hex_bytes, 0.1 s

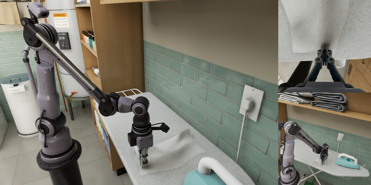R -6 528 527, 1 100 0, 34 0 -94, 0. Camera 1426, -2 42 91, 100 4 0

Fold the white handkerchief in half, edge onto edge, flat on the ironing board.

7FC7FA7B9800800800FFF
